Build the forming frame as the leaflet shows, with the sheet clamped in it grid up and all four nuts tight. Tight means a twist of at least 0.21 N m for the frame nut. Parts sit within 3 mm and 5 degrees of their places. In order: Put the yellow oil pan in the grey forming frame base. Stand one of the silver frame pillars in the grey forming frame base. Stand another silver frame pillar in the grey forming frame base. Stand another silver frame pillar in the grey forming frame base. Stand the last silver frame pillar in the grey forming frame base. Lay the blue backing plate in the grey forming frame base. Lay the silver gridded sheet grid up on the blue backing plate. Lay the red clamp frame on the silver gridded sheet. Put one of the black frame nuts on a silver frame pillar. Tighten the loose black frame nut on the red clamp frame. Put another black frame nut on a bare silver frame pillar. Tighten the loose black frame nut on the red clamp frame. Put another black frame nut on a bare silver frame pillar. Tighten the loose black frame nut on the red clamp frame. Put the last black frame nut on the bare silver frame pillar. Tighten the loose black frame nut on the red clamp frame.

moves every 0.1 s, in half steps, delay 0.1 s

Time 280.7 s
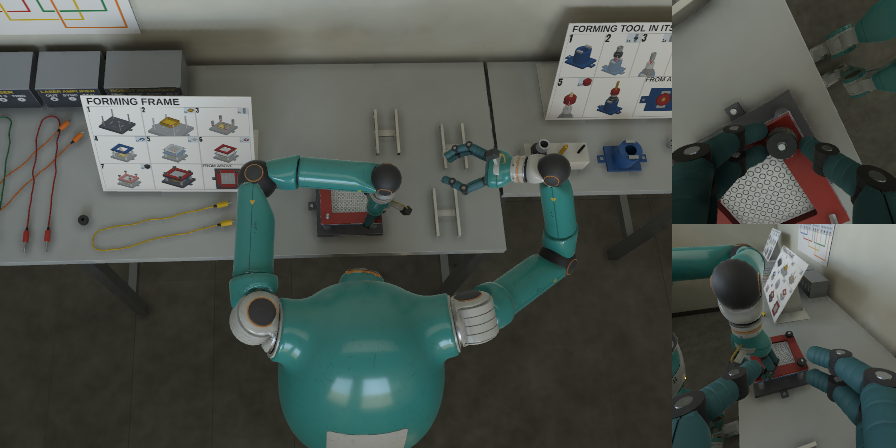C571 R584867412413546521521496598040t500471646i512528646m488528646e655904367 L544921404499600500460500408028t500523645i512477646m488477647e471871404

L503500500501382502500m500499500
L503500500500382500500
L501500502500384500500
L501500502501382502500
L501500502500384503500
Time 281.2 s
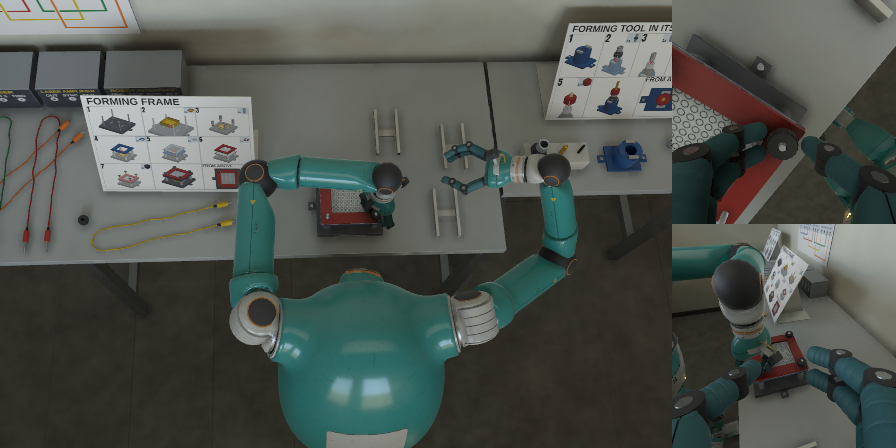C571 R583867412413546521521496598040t500471646i512528646m488528646e655904367 L544921404499600500565500424031t500524645i512477646m488476647e471870404

L501500502500384500500t500501501
L500500503500382500500
L500500503501382502500
L500500503501384502500
L500500503500384500500
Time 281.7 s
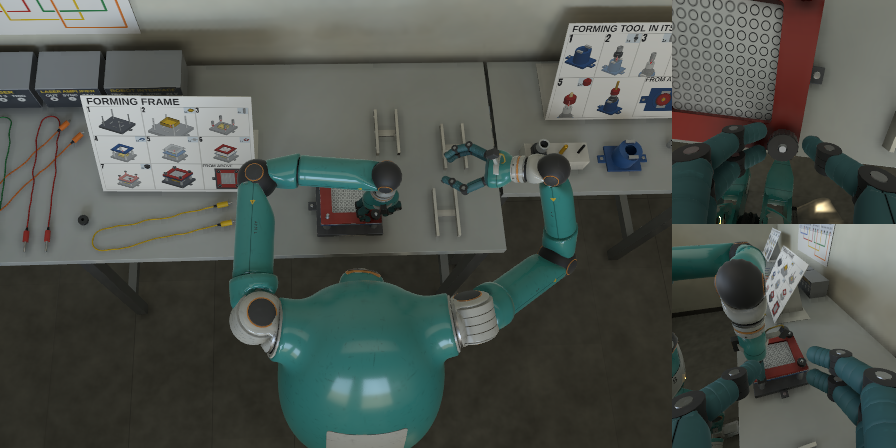C571 R583866412413546521521496598040t500471646i512528646m488528646e655904367 L544921404500600499597501523032t500525646i512477646m488476647e471870404

L498500501500382500500
L497500500500382503500
L498500501500384503500
L498500501500384500500
L497500500500382500500
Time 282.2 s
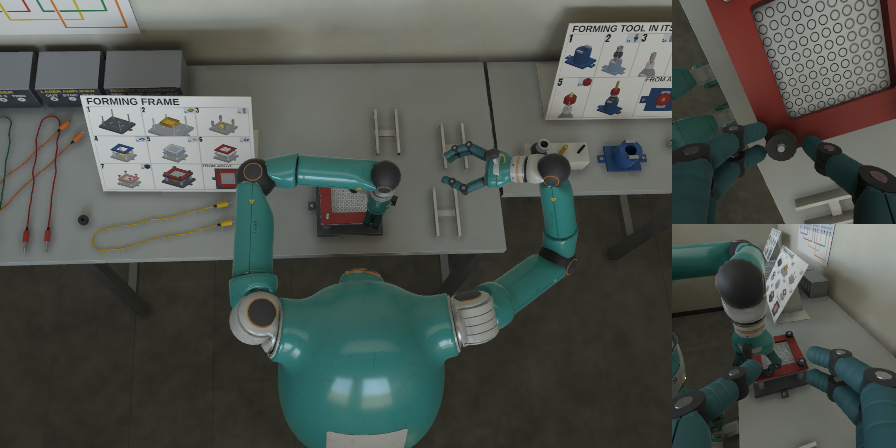C571 R584866412413546521521496598040t500471646i512528646m488528646e655904367 L544921405500600499523500597032t500525646i512477646m488476647e470869404

L497500500501382502500
L497500500500384503500
L499500498498384501500
L499500498500382500500
L497500497501390502500
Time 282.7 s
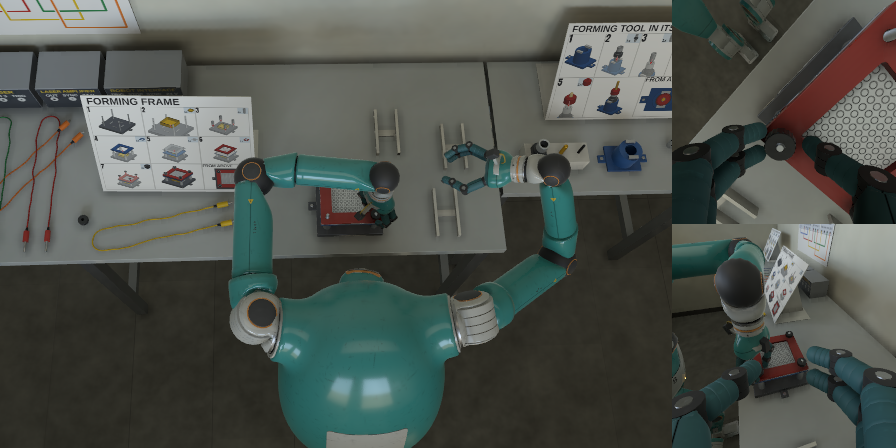C571 R584866412413546521521496598040t500471646i512528646m488528646e655904367 L543921405501600500423500564032t500525646i512477646m488476647e469867404

L499500498501432502500
L502500499500476500500
hold
L500500500
Lt500495500i500504500m500504500
L500500500500502500500t500491500i500507500m500508500
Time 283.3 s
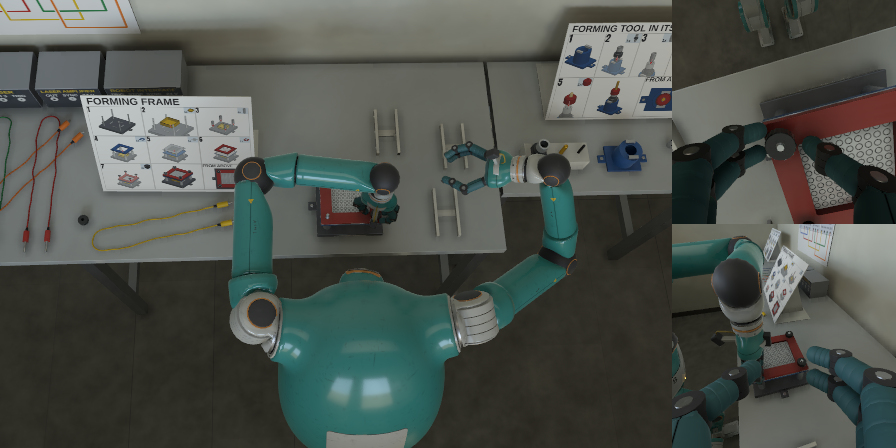C571 R583866412413546521521496598040t500471646i512528646m488528646e655904367 L543921404500600501404500527032t500525646i512477646m488476647e469866404

L500500500500504500500t500495498i500503499m500504499
Lt500491497i500506498m500507498
L498500501500504500500t500488494i500510496m500510496
L498500501500508500500t500488495
L500498500500518500500t500488496i500511497m500511497
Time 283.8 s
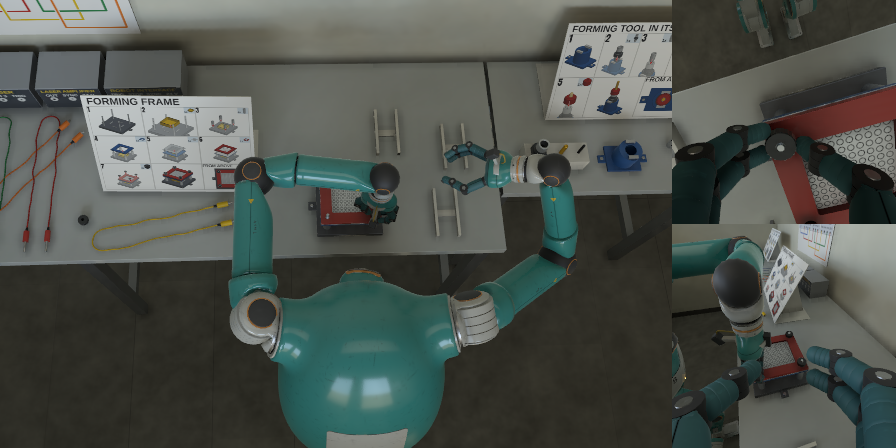C571 R584867412413546521521496598040t500471646i512528646m488528646e655904367 L543921404500600501405500530020t500518644i512480646m488481646e469866404

L500498500500556500500
L501498502499596498500i500511497
L501500502499614498500m500511496
L501500502500618500500
L501500502502618499500e502496499
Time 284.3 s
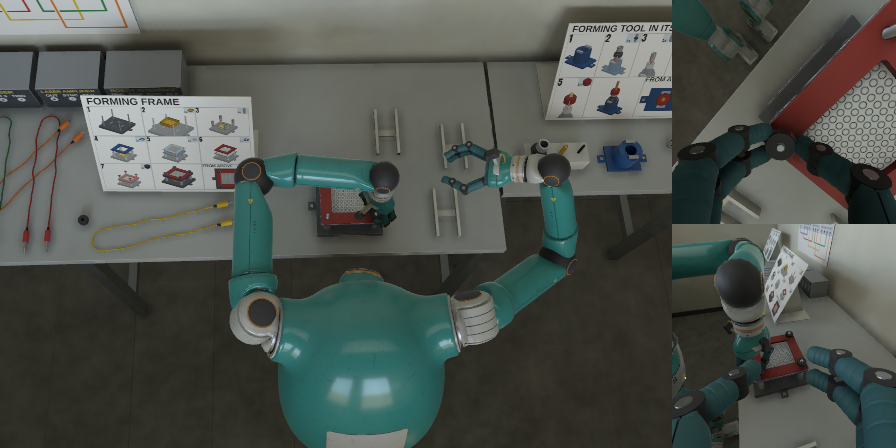C571 R584866412413546521521496598040t500471646i512528646m488528646e655904367 L543921405501600500441501580018t500517645i512482646m488482646e469868404

L500500500500618497500
L500498500499618498500
L502500499500620500500
L502500499500620500500
L502500499499618498500
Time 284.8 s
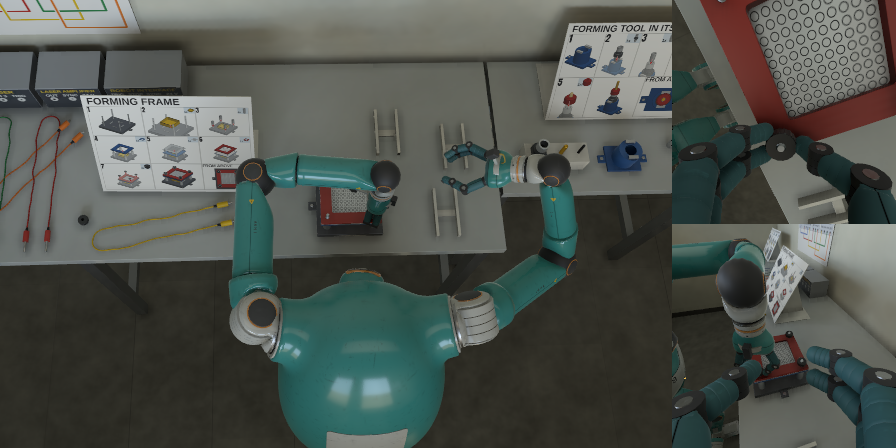C571 R584867412413546520521497598040t500471646i512528646m488528646e655904367 L544921405500600499547500588018t500517645i512482646m488482646e470868404

L500500497499618498500
L499500498500618497500
L499500498502620499500
L499500498500620500500
L499500498500620500500
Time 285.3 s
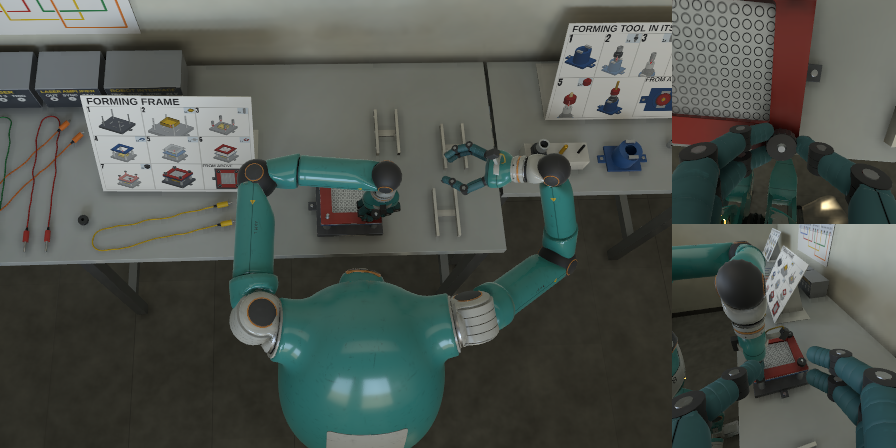C571 R584866412413546521521496598040t500471646i512528646m488528646e655904367 L544921404500600499600500497018t500518645i512483646m488483646e471869404

L499500498499618498500
L496500498499618498500
L496500498499618498500
L497500500500618497500
L497500500502618499500
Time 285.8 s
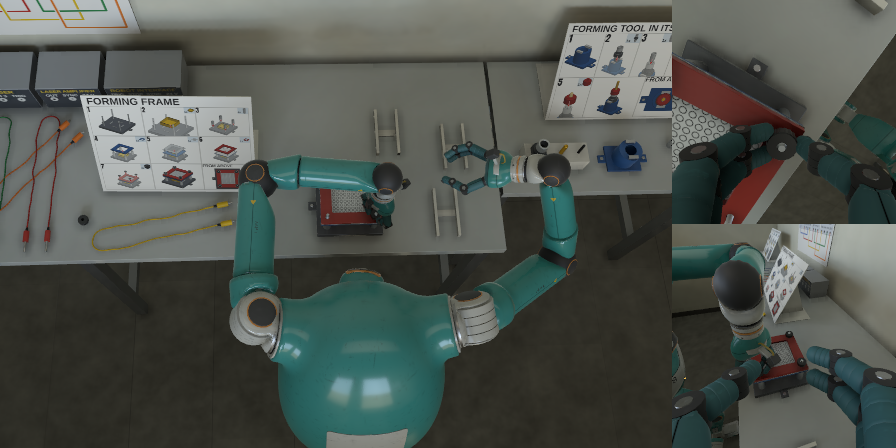C571 R584867412413546521521496598040t500471646i512528646m488528646e655904367 L544921404499600499540500409018t500518645i512483646m488483646e471870404

L496500501500618500500
L496500501500620500500
L496500501499620498500
L497500503499618498500
L497500503500618500500
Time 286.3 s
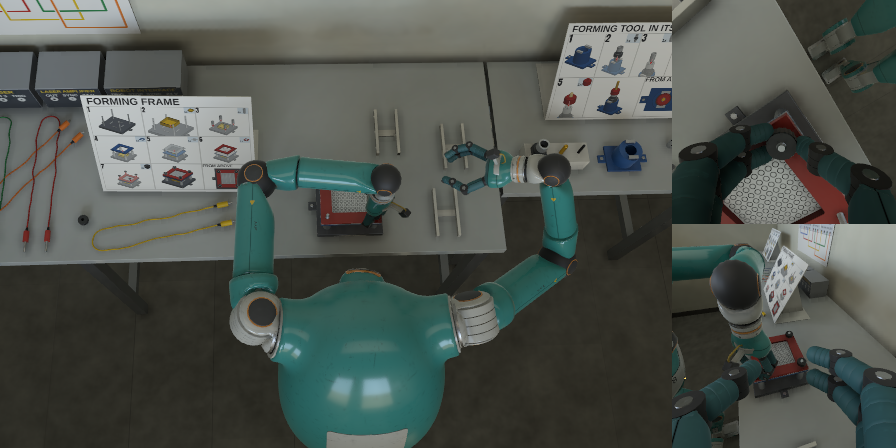C571 R584867412413546521521496598040t500471646i512528646m488528646e655904367 L544921404499600501435500424018t500518645i512483646m488483646e470871404

L497500503500610500500
L498500501500568500500
L498500501500524500500
hold
L498500501500500500500
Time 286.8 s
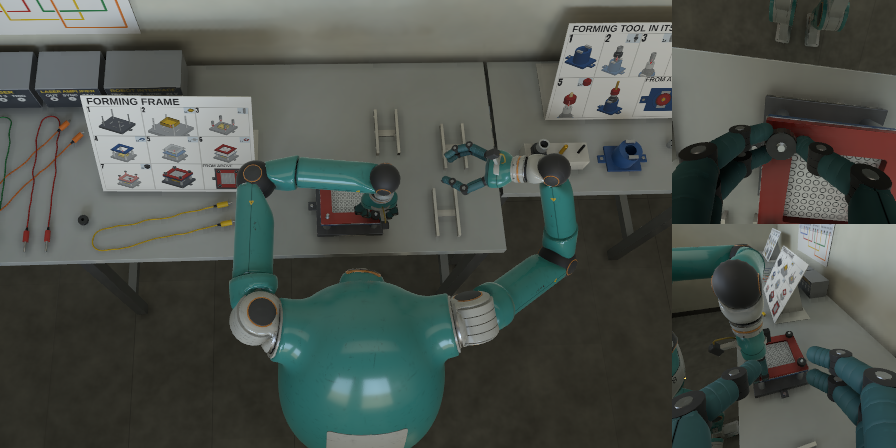C571 R584866412413546521521496598040t500471646i512528646m488528646e655904367 L543921404500600501401500489018t500517645i512482646m488483646e470871404

hold
Lt500491496i500507498m500507498
L497500500500496500500t500497499i500502499m500502499
L497500500500490500500t500501500i500499500m500499500
L500500500500478500500t500502500i500498500m500498500
L500500500500462500500t500504500i500497500m500498500
